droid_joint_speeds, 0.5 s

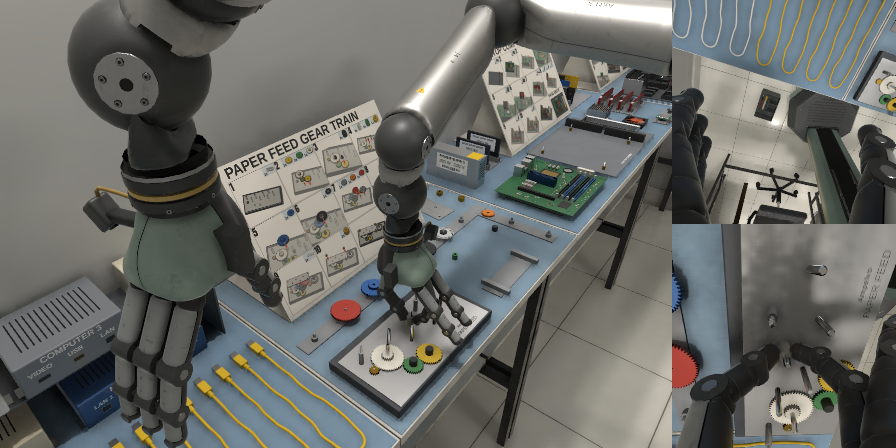R joints 97 12 -116 101 -66 8 1, 447 -33 847, -9 -2 -100, -99 6 9, 7, tips 0 -12 145, 23 88 140, 0 12 147, -23 92 138. L joints -18 145 18 113 -55 42 -125, 474 341 1120, 0 0 -100, 0 -100 0, 126, tips 0 76 145, 23 -74 147, 0 -74 147, -23 -74 147. Torso joints 729. Base. Camera 233 533 1426, 44 -71 -55, -87 -49 -5

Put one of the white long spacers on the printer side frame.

[0.00, 0.00, 0.00, -0.01, 0.00, 0.00, 0.00, 0.96, 0.000, -0.008, 0.002, 0.000, -0.007, 0.008, 0.000, 0.013, 0.005, 0.000, -0.002, 0.003, 0.00, 0.00, 0.00, 0.00, 0.00, 0.00, 0.00, 0.00, 0.000, 0.000, 0.000, 0.000, 0.000, 0.000, 0.000, 0.000, 0.000, 0.000, 0.000, 0.000, 0.000, 0.000, 0.000, 0.000]
